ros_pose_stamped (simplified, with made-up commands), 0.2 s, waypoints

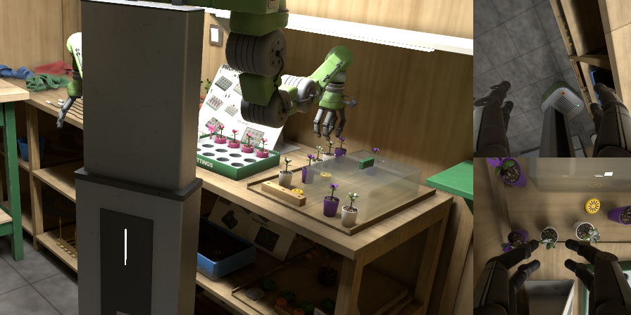R 616 -322 968, 0 0 -100, -91 42 0, 41, tips 19 -28 147, 18 29 146, -18 28 146, -18 -29 146. L 333 460 948, 0 0 -100, 64 -77 0, 126, tips 18 74 147, 18 -74 147, -18 -74 147, -18 74 147. Base. Camera -1144 -560 1473, 90 29 -33, 33 -94 8
right_pose: {position: {x: 0.6162, y: -0.3216, z: 0.9682}, orientation: {x: -0.539, y: 0.842, z: -0.001, w: 0.000}}
right_gripper: {position: 0.0410}
right_thumb: {thumb_x: 0.0189, thumb_y: -0.0283, thumb_z: 0.1466}
right_index: {index_x: 0.0184, index_y: 0.0287, index_z: 0.1462}
right_middle: {middle_x: -0.0184, middle_y: 0.0285, middle_z: 0.1462}
right_ring: {ring_x: -0.0184, ring_y: -0.0285, ring_z: 0.1463}
left_pose: {position: {x: 0.3325, y: 0.4601, z: 0.9480}, orientation: {x: 0.940, y: 0.341, z: -0.001, w: 0.001}}
left_gripper: {position: 0.1261}
left_thumb: {thumb_x: 0.0184, thumb_y: 0.0740, thumb_z: 0.1466}
left_index: {index_x: 0.0184, index_y: -0.0741, index_z: 0.1465}
left_middle: {middle_x: -0.0184, middle_y: -0.0741, middle_z: 0.1465}
left_ring: {ring_x: -0.0184, ring_y: 0.0741, ring_z: 0.1465}
base: {forward: 0.0000, left: 0.0000, turn_left: 0.000}

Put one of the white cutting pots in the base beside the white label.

right_pose: {position: {x: 0.6196, y: -0.3303, z: 0.9633}, orientation: {x: -0.557, y: 0.831, z: 0.001, w: -0.001}}
right_thumb: {thumb_x: 0.0189, thumb_y: -0.0284, thumb_z: 0.1465}
right_index: {index_x: 0.0184, index_y: 0.0289, index_z: 0.1462}
right_middle: {middle_x: -0.0184, middle_y: 0.0279, middle_z: 0.1462}
right_ring: {ring_x: -0.0184, ring_y: -0.0278, ring_z: 0.1462}
left_pose: {position: {x: 0.3324, y: 0.4602, z: 0.9480}, orientation: {x: 0.941, y: 0.338, z: -0.001, w: -0.001}}
base: {forward: 0.0001, left: -0.0008, turn_left: -0.001}
